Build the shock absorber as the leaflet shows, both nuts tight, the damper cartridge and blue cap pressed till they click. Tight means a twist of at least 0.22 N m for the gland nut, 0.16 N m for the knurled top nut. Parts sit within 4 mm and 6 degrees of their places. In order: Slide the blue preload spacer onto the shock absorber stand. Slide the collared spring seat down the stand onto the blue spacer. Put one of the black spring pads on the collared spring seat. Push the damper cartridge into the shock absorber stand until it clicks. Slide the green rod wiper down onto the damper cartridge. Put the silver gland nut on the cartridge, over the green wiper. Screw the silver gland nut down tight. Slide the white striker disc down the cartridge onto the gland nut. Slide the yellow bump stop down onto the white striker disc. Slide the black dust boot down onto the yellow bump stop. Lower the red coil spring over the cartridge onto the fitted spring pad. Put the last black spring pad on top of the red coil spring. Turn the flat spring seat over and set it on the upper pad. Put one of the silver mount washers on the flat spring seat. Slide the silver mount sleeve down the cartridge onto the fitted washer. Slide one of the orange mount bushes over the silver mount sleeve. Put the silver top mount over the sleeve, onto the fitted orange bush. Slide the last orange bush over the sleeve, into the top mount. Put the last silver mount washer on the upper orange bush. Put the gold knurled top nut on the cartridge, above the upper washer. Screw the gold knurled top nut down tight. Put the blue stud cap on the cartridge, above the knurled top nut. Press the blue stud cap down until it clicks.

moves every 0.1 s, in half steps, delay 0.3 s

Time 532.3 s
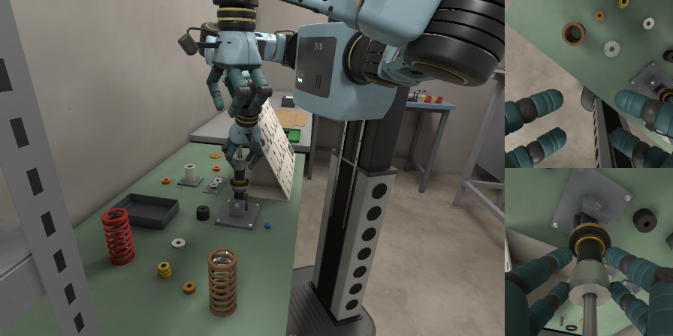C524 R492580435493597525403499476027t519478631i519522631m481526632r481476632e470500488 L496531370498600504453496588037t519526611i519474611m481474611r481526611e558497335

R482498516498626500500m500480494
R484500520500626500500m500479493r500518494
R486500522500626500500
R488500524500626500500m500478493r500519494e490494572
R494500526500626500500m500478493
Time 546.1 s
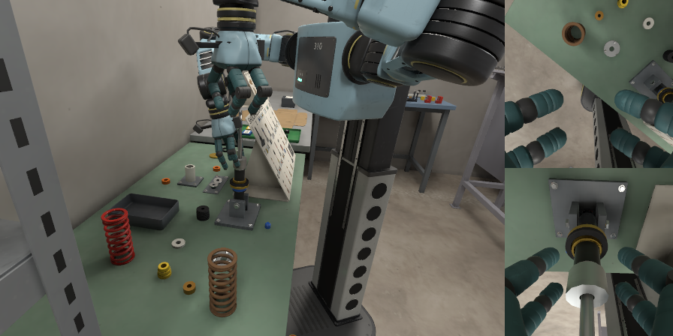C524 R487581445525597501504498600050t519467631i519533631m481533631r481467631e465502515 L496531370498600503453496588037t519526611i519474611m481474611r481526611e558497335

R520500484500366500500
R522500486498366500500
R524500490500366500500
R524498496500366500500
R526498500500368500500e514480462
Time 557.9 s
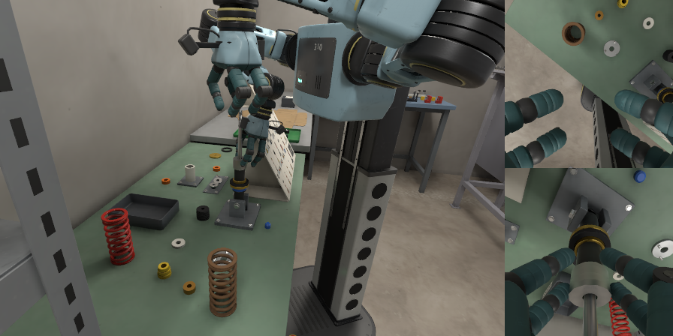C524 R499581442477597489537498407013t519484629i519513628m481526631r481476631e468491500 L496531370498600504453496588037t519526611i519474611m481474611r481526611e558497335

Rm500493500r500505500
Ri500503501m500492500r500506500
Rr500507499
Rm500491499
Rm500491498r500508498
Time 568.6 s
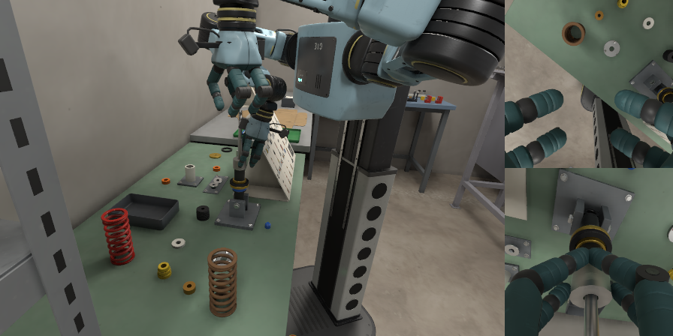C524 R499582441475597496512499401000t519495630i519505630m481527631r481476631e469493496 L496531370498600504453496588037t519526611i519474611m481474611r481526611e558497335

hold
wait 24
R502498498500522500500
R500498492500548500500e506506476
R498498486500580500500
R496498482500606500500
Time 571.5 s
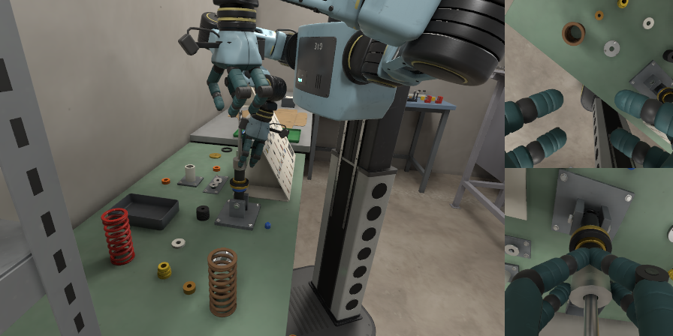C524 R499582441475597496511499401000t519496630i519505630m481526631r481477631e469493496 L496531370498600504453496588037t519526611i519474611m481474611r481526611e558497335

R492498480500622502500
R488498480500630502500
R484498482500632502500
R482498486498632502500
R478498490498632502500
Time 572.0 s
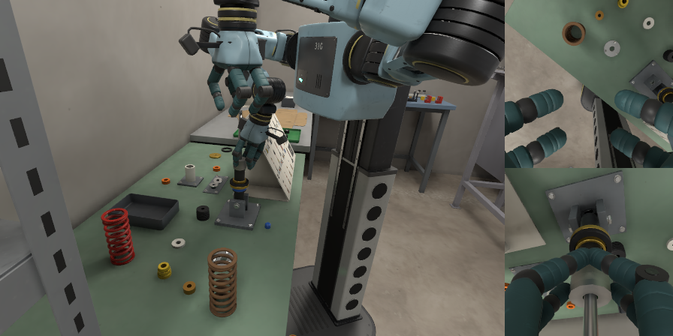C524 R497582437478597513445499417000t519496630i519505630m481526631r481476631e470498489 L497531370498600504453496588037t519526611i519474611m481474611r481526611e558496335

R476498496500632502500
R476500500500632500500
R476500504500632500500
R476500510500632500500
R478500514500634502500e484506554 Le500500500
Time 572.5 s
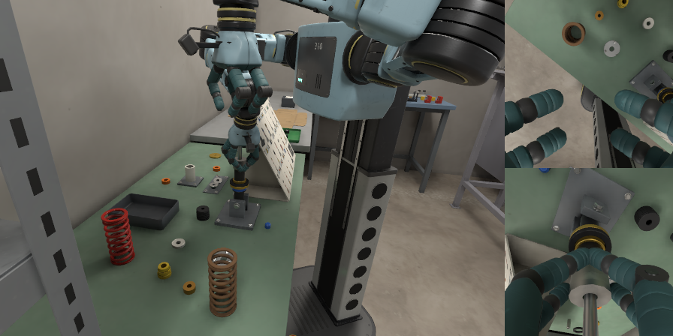C524 R492582436494597525402499483000t519496630i519505630m481526631r481476631e470502489 L496531370498600504453496588037t519526611i519474611m481474611r481526611e558496335

R480500518500634502500e484502564
R484500522500630502500e486498570 Le502496500
R488500524500618500500e488500572
R492500522500600500500e492498562
R496498518500568500500
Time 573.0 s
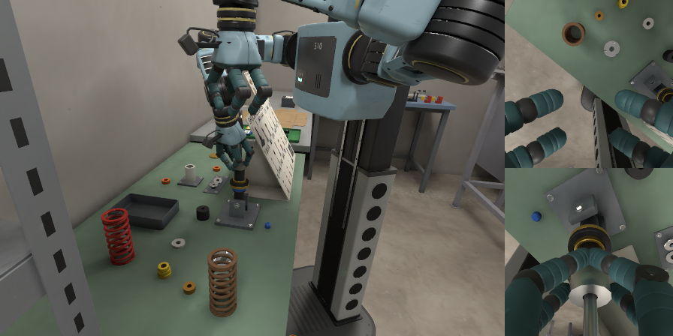C524 R487582439516597520426498567000t519496630i519505630m481526631r481476631e467505498 L496531370497600504453496588037t519526611i519474611m481474611r481526611e558496335

R500498512500538500500
hold
hold
hold
hold
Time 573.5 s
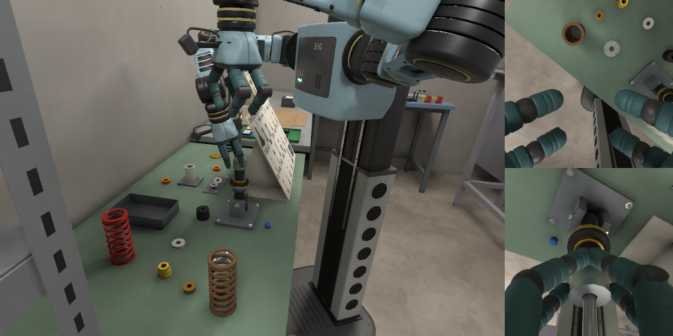C524 R487582442523597509471498596000t519496630i519505630m481525631r481476631e465504508 L496531370498600504453496588037t519526611i519474611m481474611r481526611e559496335

R502500510500520500500
R500500514500542500500
R502500518500560500500
R502500520500568500500
R504500520500570500500
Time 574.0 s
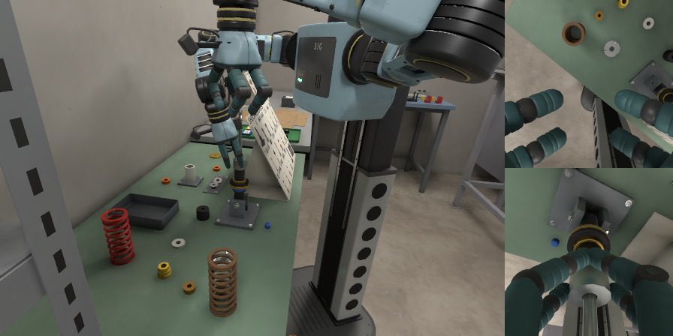C524 R487582442524597507477498597000t519496630i519505630m481525631r481476631e465504509 L496531370498600504453496588037t519526611i519474611m481474611r481526611e559496335

R506500518500568500500
R506500514500550500500
hold
hold
hold
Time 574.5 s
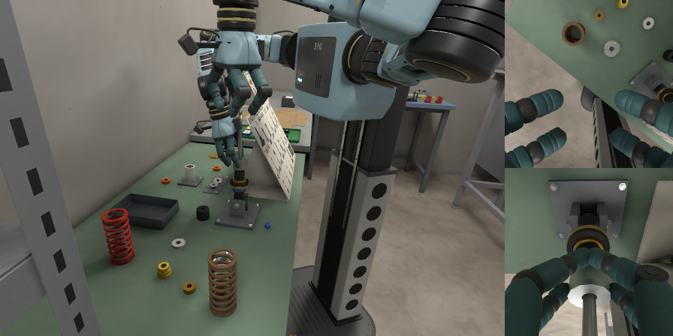C524 R487582445525597496522498597000t519496630i519505630m481525631r481476631e465503518 L496531370498600504453496588037t519526611i519474611m481474611r481526611e559496335

hold
hold
R504500508498518500500
R506500512498536500500e504490520
R508500516500552500500
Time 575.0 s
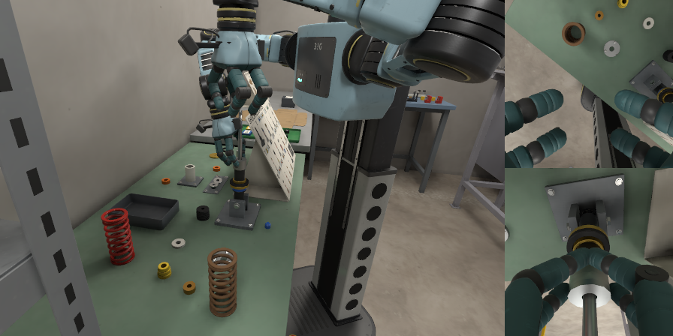C524 R488582446524597494531498595000t519496630i519505630m481525631r481476631e466503520 L496531370498600504453496588037t519526611i519474611m481474611r481526611e559496335

R508500516500556500500
R508500512500542500500m500466484
R506500510500526500500
hold
hold
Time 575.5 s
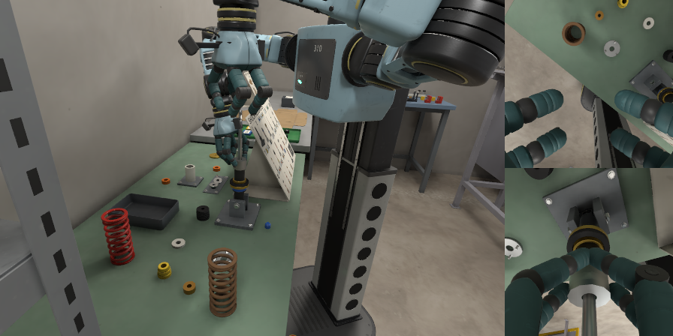C524 R489582447522597487555499584000t519496630i519505630m481525631r481476631e466501524 L496531370498600504453496588037t519526611i519474611m481474611r481526611e559497335

hold
hold
R506498508500518500500
R508498510500536500500
R510498512500552500500
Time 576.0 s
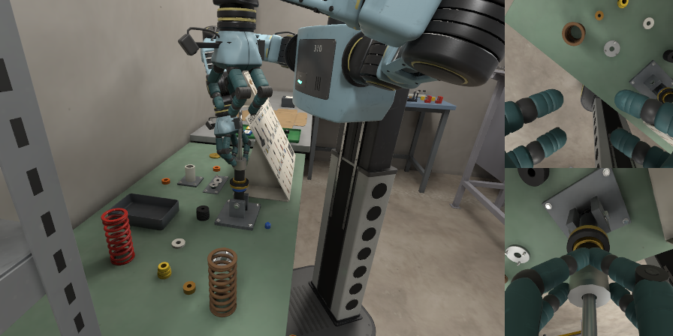C524 R489582447521597486562498579000t519496630i519505630m481525631r481476631e467501525 L496531370498600504453496588037t519526611i519474611m481474611r481526611e559497335

R512498512500556500500
R510498510500544500500
hold
hold
hold
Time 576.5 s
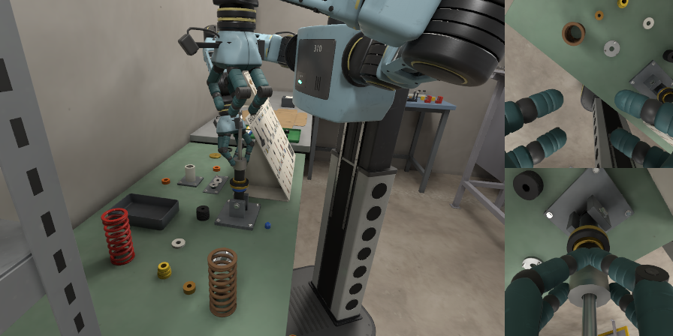C524 R491582448516597481580498560000t519496630i519505630m481525631r481475631e467500527 L496531370498600504453496588037t519526611i519474611m481474611r481526611e559497335

hold
hold
R506498506498516500500
R508498508498532500500
R512498508498544500500
R512498508500546500500
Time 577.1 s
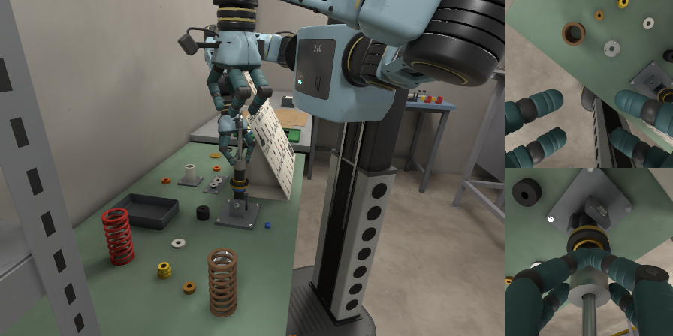C524 R491582448515597480585498553000t519496630i519505630m481525631r481476631e467499528 L496531370498600504453496588037t519526611i519474611m481474611r481526611e559497335

R510498508500536500500r500537482e502494498
hold
hold
hold
hold
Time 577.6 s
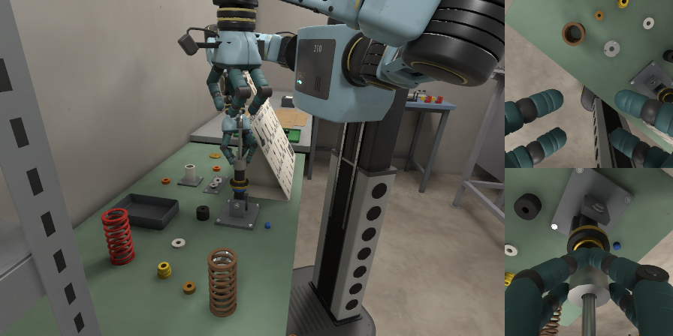C524 R493582448509597477595499531000t519496630i519505630m481525631r481475631e467499529 L496531370498600504453496588037t519526611i519474611m481474611r481526611e559497335

hold
hold
Rt500511493i500479487m500474490r500529488
Rt500490500i500504498m500492498r500510497
Rt500477501i500525501m500507500r500494499
Rt500474502i500529502m500509501r500491500
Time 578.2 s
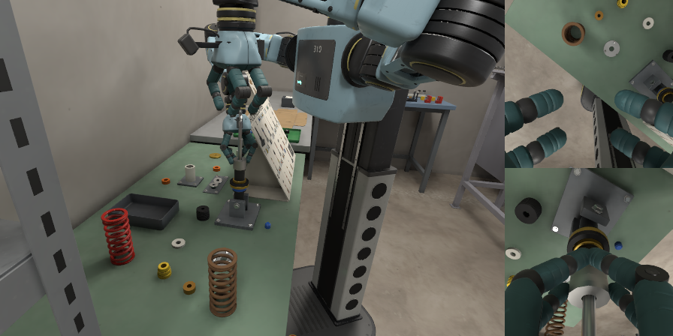C524 R493582449508597476596498528000t519495630i519505630m481525631r481475631e468499529 L496531370498600503453496588037t519526611i519474611m481474611r481526611e558497335

Rt500481501m500510500r500491500
Rm500506500r500495500
Rm500502500r500499500
hold
Rm500499500
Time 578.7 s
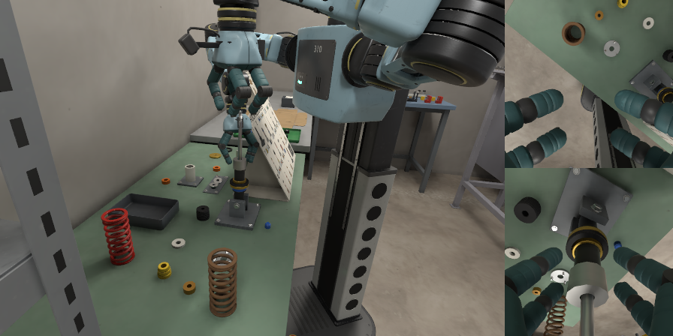C524 R493582449509597476596499528048t519468631i519532631m481534631r481466631e468498529 L496531370498600504453496588037t519526611i519474611m481474611r481526611e558497335

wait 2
R498500500500482500500
R494500498500462500500
R490500496500434500500
R486498492500412500500
R486498490500398500500
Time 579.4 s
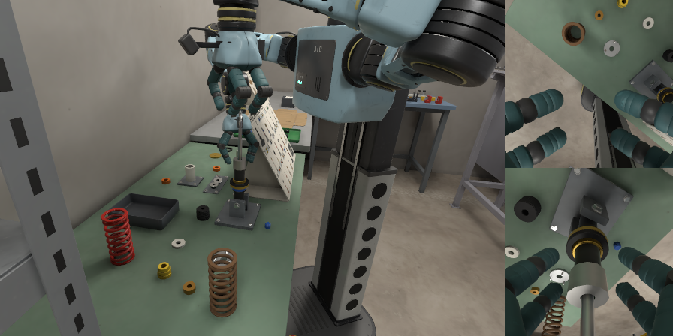C524 R493582449510597477595498533051t519467631i519534631m481534631r481466631e468499529 L496531370498600504453496588037t519526611i519474611m481474611r481526611e558497335

R488498488498392500500
R490498486498390500500
R492500484498390500500
R496500482500390500500e492514436
R500500480500390500500e496510426
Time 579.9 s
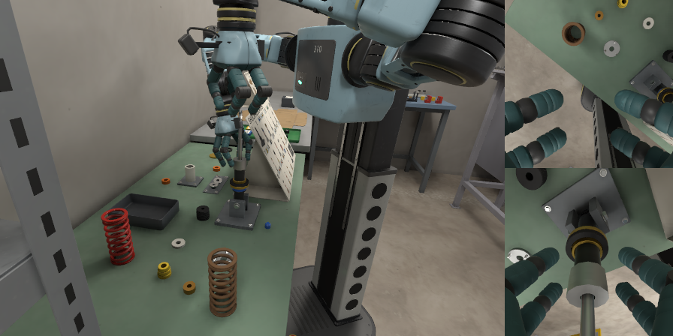C524 R489582448521597487559498581051t519467631i519534631m481534631r481466631e467500526 L496531370498600503453496588037t519526611i519474611m481474611r481526611e558497335

R502500482500400500500e498506432 Le498500500
R504500484500416500500t500505500i500495500m500495500r500505500
R502498490498444500500
Rt500505500i500495500m500495500r500505500
Rt500505500i500495500m500495500r500505500
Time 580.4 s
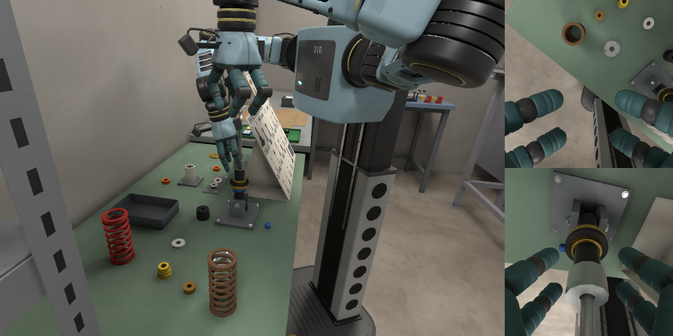C524 R487582444525597504490498600050t519467631i519534631m481534631r481466631e465503514 L496531370498600503453496588037t519526611i519474611m481474611r481526611e558497335

R502498502500496500500t500505500i500495500m500495500r500505500
R502498502500498500500t500505500i500495500m500495500r500502500
Rt500505500i500495500m500498500r500500499
Rt500505500i500495500m500501500r500500499
Rt500505500i500495500m500500499
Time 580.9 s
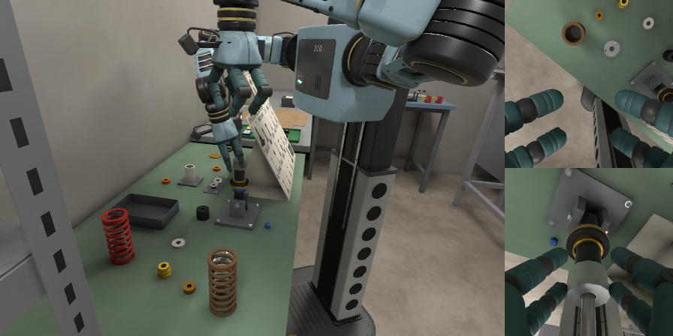C524 R487582442524597509472498596034t519475631i519526631m481527631r481472631e466504509 L496531370498600504453496588037t519526611i519474611m481474611r481526611e558497335

Rt500505500i500495500m500500499
Rt500505500i500495500m500499500r500499500
Rt500505500i500495500m500501500
Rt500505500i500495500
Rt500505500i500495500
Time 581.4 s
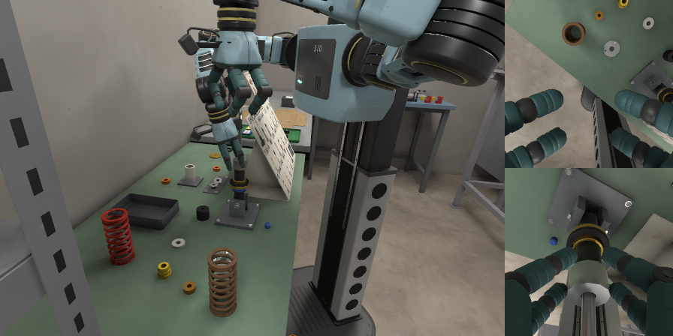C524 R487582442524597509472498596018t519484631i519518631m481527631r481471631e465504509 L496531370498600504453496588037t519526611i519474611m481474611r481526611e558497335

Rt500505500i500495500
Rt500505500i500495500
Rt500505500i500495500
Rt500504500i500495500
Ri500495500
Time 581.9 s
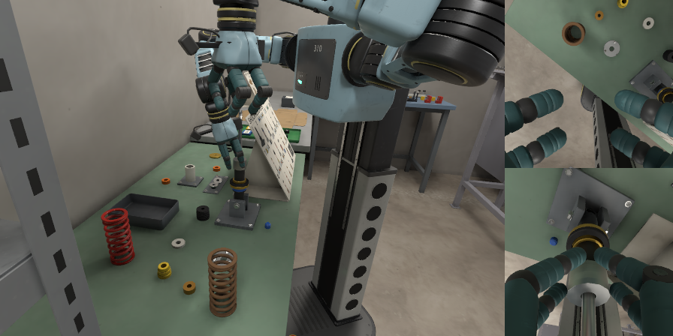C524 R487582442524597509472498596003t519492631i519511631m481528631r481471631e465504509 L496531370498600504453496588037t519526611i519474611m481474611r481526611e558497335

Rt500506497i500491495m500490498r500510498
Rt500502499i500496499m500496500r500504500
Rt500502499i500496498m500498500r500501500
Rt500510495i500483492m500485496r500515497
Rt500519490i500471482m500471489r500529490
Rt500523485i500466475m500465483r500536484
hold
Rt500522486
Rt500521487m500466484
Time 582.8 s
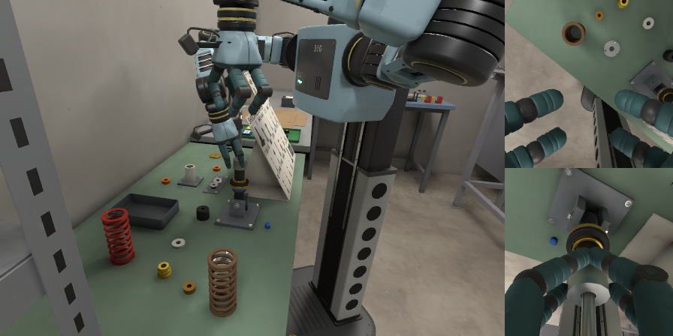C524 R487582442524597509472498596000t519496630i519506631m481524631r481474631e465504509 L496531370498600504453496588037t519526611i519474611m481474611r481526611e558497335

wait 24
R498500506500520500500
R498498510500540500500
R496498514500554500500
R498498516500558500500
R502498514500544500500
hold
R502498506
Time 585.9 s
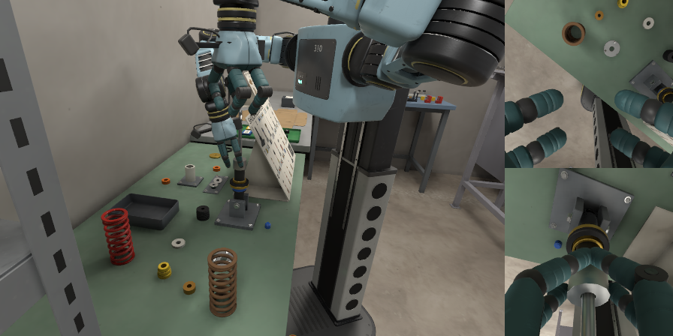C524 R487582444525597504491499600000t519497630i519506631m481524630r481474631e465503514 L496531370498600504453496588037t519526611i519474611m481474611r481526611e558497335

hold
hold
hold
Rt500518489i500470479m500470486r500532486
Rt500500497i500489492m500485495r500518494
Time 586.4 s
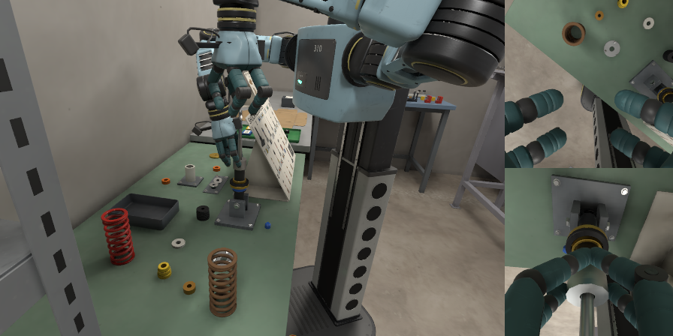C524 R487582445525597500505499600000t519497630i519506631m481523630r481474631e465503516 L496531370498600504453496588037t519526611i519474611m481474611r481526611e559497335

Rt500481501i500518500m500505500r500498500
Rt500470501i500529501m500513501r500490500
Ri500530502m500515501r500489500
R500500502500502500500t500484500r500491500
Rm500504500r500496500
Rr500499500
R502498502r500501500
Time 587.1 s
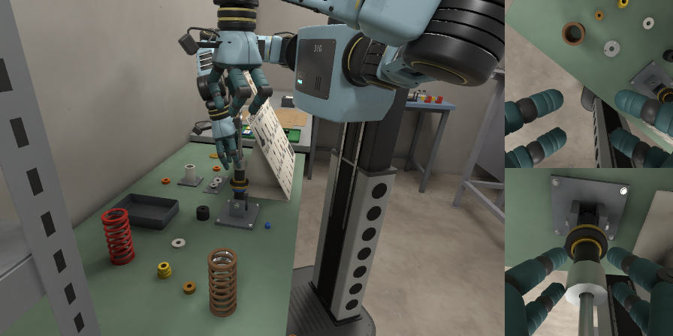C524 R487582445525597500506498600042t519470631i519528632m481533631r481466631e465503516 L496531370498600504453496588037t519526611i519474611m481474611r481526611e558497335

hold
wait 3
Lt500504505i500496505m500496505r500504505
Lt500515515i500484515m500484515r500516515
Lt500528518i500471519m500470519r500530519
Lt500531513i500467514m500466514r500534514
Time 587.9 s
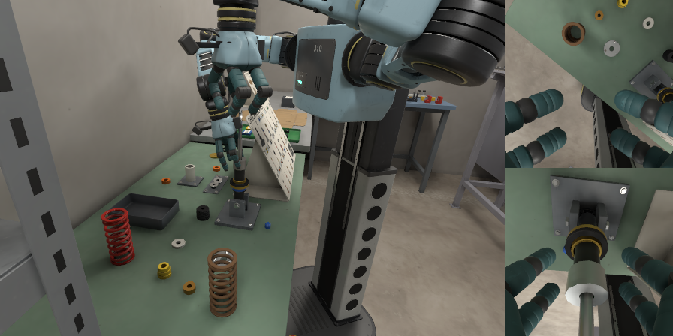C524 R487581445525597500506498600056t519464631i519536631m481537631r481463631e465503516 L496531370498600504453496588039t519528612i519473612m481473612r481527612e558497335

Lt500520506i500478507m500478507r500522507
Li500487501m500487501r500513501
Lt500505500m500495500
Li500497500
R500500502 L500500504
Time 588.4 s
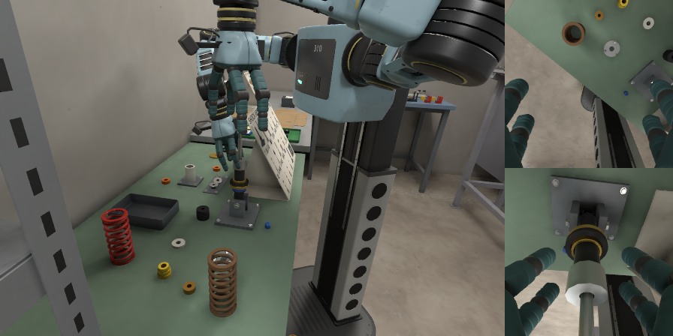C524 R487581445525597500506498600056t519464631i519536631m481537631r481463631e465503516 L496531370498600504453496588108t519562631i519438631m481438631r481562631e558497335

R486494506 L492502510
R470484512 L480506516
R448466524500500502500 L466530526500492500500
R430450538500500506500 L454558536500482498500t500495500i500505500m500506500r500495500
R422434558500500508500 L446588542502470498500t500488500i500512500m500513500r500487500
R422422576500500510500 L442610546502460498500t500488500i500512500m500512500r500488500
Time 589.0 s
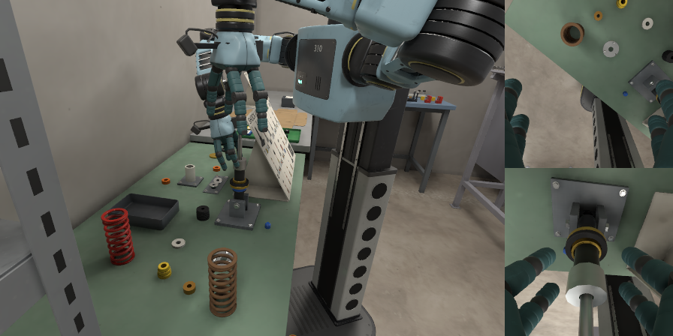C524 R485581445525597500506498600057t519464631i519536631m481537631r481463631e465503517 L495531371498600504453496588112t519566631i519434631m481434631r481566631e557497335

R432414590502500512500e526454586 L442624548502456498500t500489500i500511500m500512500r500489500
R444410598502500512500 L444632550502452498500t500489500i500511500m500512500r500489500
R454410604502500514500 L444636548502452500500t500489500i500511500m500512500r500488500e438538526
R460410608502500512500 L444636548504450500500t500489500i500511500m500512500r500489500
R465410614504500512500 L444634548504450500500t500489500i500511500m500512500r500489500
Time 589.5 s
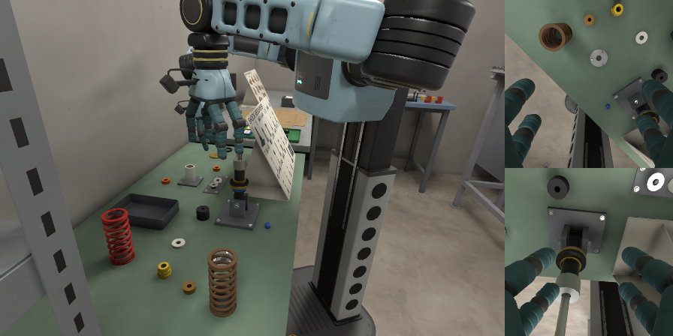C524 R471568456520598499507499600057t519464631i519537631m481537631r481463631e468497530 L484548378499600504437496578090t519553631i519446631m481447631r481553631e546500338

R469410620504500512500 L442634546504450500500t500490500i500511500m500510500r500489500
R473414624504498512500 L442634542504450502500t500495500i500505500m500505500r500495500
R477418628504498512500 L444636540504450502500t500497500i500505500m500503500r500495500
R477426630504500512500 L446636538504450502500t500497499i500503499m500503499
R477432630504500512500 L448638538504452502500t500493499i500509499m500510499r500490499
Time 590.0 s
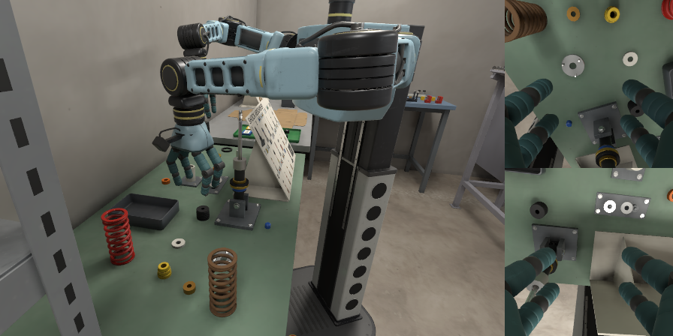C524 R461549480510599500507500600057t519464631i519537631m481537631r481463631e480491554 L471577389500600506413497550054t519534631i519464632m481465631r481536631e530511346

R475442624504500512500 L452630536502454502500t500499500i500502500m500501500r500499500
R475454616504500510500 L456620534502456504500t500502500
R476468598504500508500 L464598528502464504500r500503500
R480480578504500506500 L474578520502472504500
R486488550504500506500 L486550512502482504500
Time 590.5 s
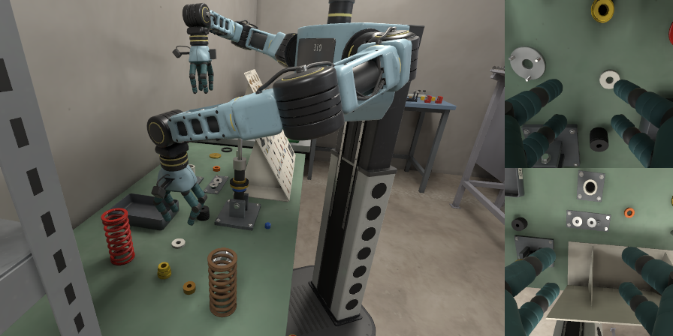C524 R456536502502600500507500600057t519464631i519537631m481537631r481463631e492495567 L461601397499600508403497522043t519529631i519470631m481472631r481529631e522522356

hold
hold
hold
L502500498
hold
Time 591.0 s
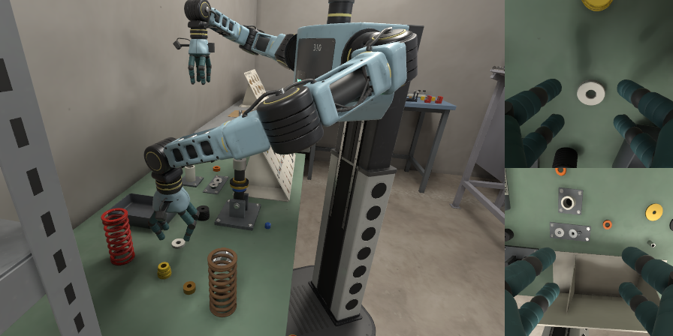C524 R452532517498600501507499600057t519464631i519537631m481537631r481463631e499499572 L455615401496600509400496504048t519532631i519468631m481469631r481532631e518530364

hold
hold
R504498496
hold
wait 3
R504498498 L500512498
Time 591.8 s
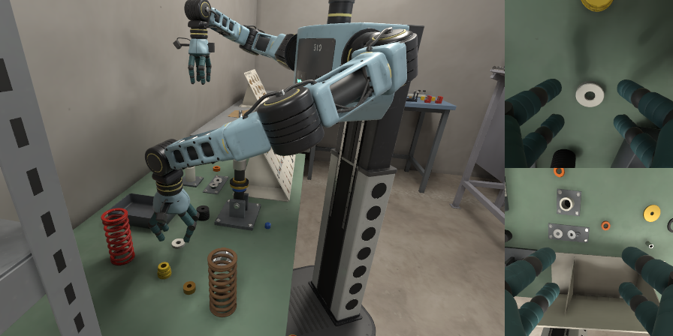C524 R452532517497600502507498600057t519464631i519537631m481537631r481463631e499499572 L455616401496599509400495504048t519532631i519468631m481469631r481532631e518530364

L500526498
L500540496
R502498498 L500546496
L500542496
L500532498
L502522500
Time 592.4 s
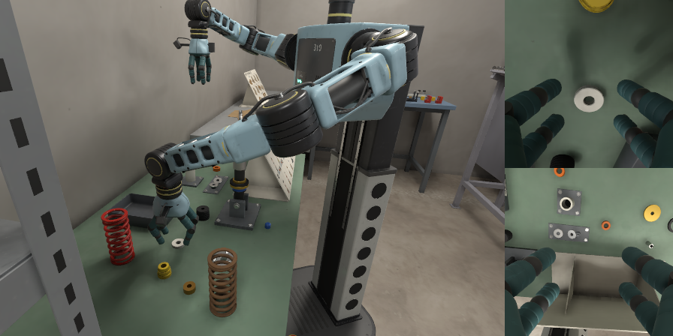C524 R452532517497600502507498600057t519464631i519537631m481537631r481463631e499499572 L455620401496599509400496504048t519532631i519468631m481468631r481532631e518533367

L502512500
hold
hold
Lt500494500i500506500m500506500r500494500
Lt500488500i500512500m500512500r500488500
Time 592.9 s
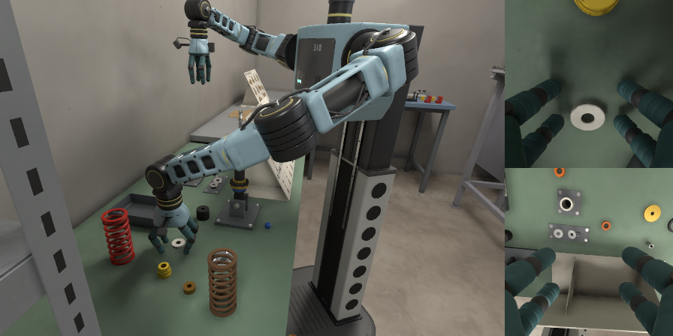C524 R452532517497600502507498600057t519464631i519537631m481537631r481463631e499499572 L454625400496599509400495504048t519532631i519468631m481468631r481532631e517535369

L502500500500500500500t500488500i500512500m500512500r500488500
Lt500489500i500513500m500512500r500488500
Lt500489500i500513500m500511500r500488500
Lt500499499i500504498m500505498r500495498
L502502498t500500498i500503497m500508496r500492496
